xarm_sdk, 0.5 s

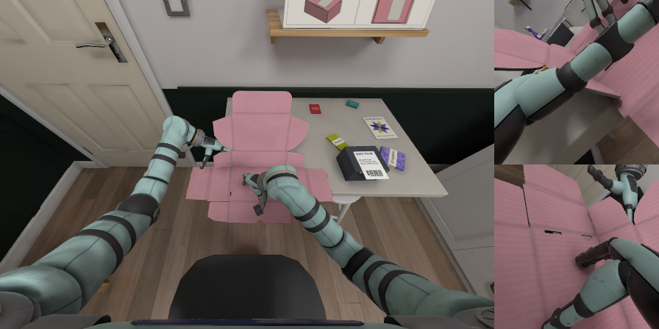R 393 -20 778, -5 -4 -100, 77 63 -6, 81, tips 13 -10 103, 17 85 105, 3 88 106. L 549 101 764, -1 -25 -97, 3 97 -25, 81, tips 102 -1 26, 21 -124 76, 4 -129 86. Base. Head 0 47. Camera 155 0 1314, 55 0 -84, 0 -100 0
right.set_servo_cartesian([392.7, -19.9, 778.2, -176.5, 0.2, 129.4])
right.set_gripper_position(850)
right.move_thumb(12.5, -10.4, 103.3)
right.move_index(17.4, 85.3, 105.4)
right.move_middle(3.2, 88.5, 105.8)
left.set_servo_cartesian([549.3, 100.5, 764.0, -165.3, -0.1, 178.4])
left.set_gripper_position(850)
left.move_thumb(102.4, -0.9, 26.3)
left.move_index(21.5, -124.4, 76.5)
left.move_middle(3.7, -129.0, 85.7)
base.move(0.0, 0.0, 0.0)
head.move(0.1, 47.0)

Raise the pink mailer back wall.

right.set_servo_cartesian([392.1, -21.5, 761.7, -172.8, 13.1, 131.3])
right.move_thumb(13.2, -9.7, 103.8)
right.move_index(17.5, 88.7, 104.0)
right.move_middle(2.2, 94.3, 106.9)
left.set_servo_cartesian([519.3, 101.3, 774.9, -164.9, -0.3, 178.2])
left.move_thumb(102.4, -0.7, 26.1)
left.move_index(25.6, -126.9, 71.8)
left.move_middle(3.6, -128.4, 86.2)
base.move(-0.2, 0.1, 0.0)
head.move(0.3, 47.0)
